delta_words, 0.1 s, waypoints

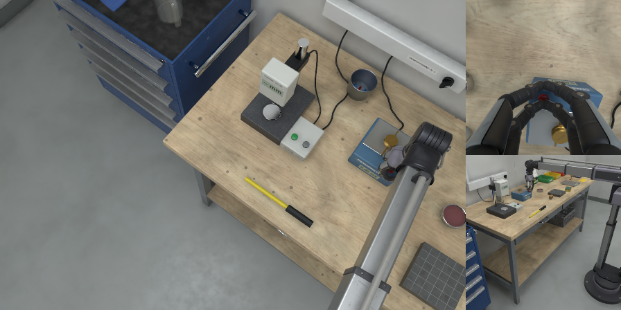R 473 1097 369, 0 100 0, -87 0 49, 0, tips 18 -4 146, 18 6 146, -18 5 147, -18 -5 147. Camera 2097, 0 93 36, 100 0 0

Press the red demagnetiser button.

R down 7t500511495i500485492m500482491r500518491
